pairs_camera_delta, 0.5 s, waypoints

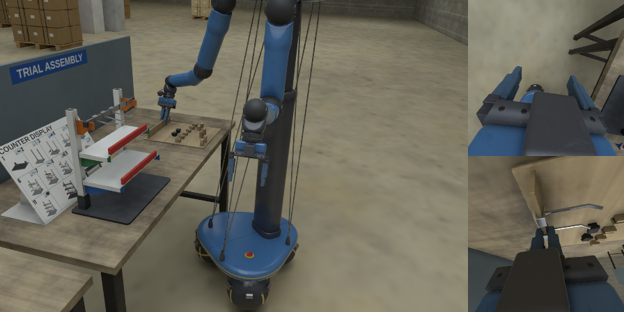R -407 -213 2166, -20 98 -4, 96 19 -20, 12. L 40 76 1195, -12 99 9, -98 -14 12, 94. Base. Camera 1537, 4 -90 -42

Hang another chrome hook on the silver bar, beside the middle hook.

R: position x=-1 y=-27 z=-17 rotation rx=+0.2 ry=-0.3 rz=+0.6 grip=-12 | L: position x=+0 y=+0 z=+0 | base forward=+0 left=+0 turn_left=+0.0
